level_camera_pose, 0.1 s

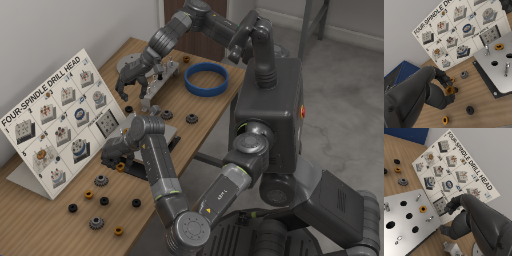R -196 1220 1453, 0 100 0, -100 0 -8, 35, tips 15 22 124, 24 72 125, 6 72 125, -10 40 66, -21 39 60. L -214 1239 1159, 0 100 0, 95 0 -32, 20, tips 15 -29 124, 23 -64 125, 6 -65 125, -10 -43 56, -22 -42 51. Camera 1391, 0 68 73, 100 0 0
R451805613500600500400500492035t500500500i500500500m500500500r500500500l500500500 L447810540500600500595500468020t500500500i500500500m500500500r500500500l500500500

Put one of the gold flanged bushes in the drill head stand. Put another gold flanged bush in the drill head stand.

R455804624500600500400500497036t500499500 L447810540500600500595500468005t503483495i499509497m501507497
